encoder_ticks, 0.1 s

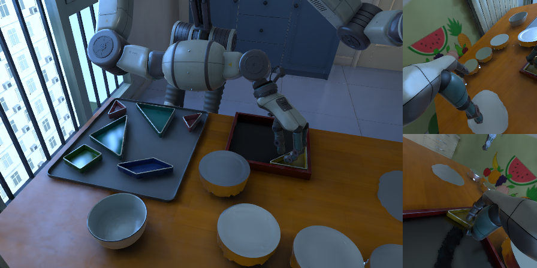R joints 62 -8 -90 92 10 -64 47, 402 462 43, 9 12 -99, 56 81 15, 16, tips 22 40 153, 30 76 155, 6 76 155. L joints -1 48 54 98 73 -86 -34, 420 764 229, 0 0 -100, -98 18 0, 119, tips 21 13 152, 30 -130 154, 6 -130 154. Torso joints 505. Camera 1086 469 596, -74 -29 -62, -38 93 2
2751,1961,1020,3098,2166,1322,2585,16,22,40,153,30,76,155,6,76,155,2037,2597,2659,3164,2876,1072,1660,119,21,13,152,30,-130,154,6,-130,154,505

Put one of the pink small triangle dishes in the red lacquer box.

2758,1969,1030,3128,2176,1298,2580,16,22,40,153,30,76,155,6,76,155,2037,2597,2658,3165,2876,1071,1660,119,21,13,152,30,-130,154,6,-130,154,505
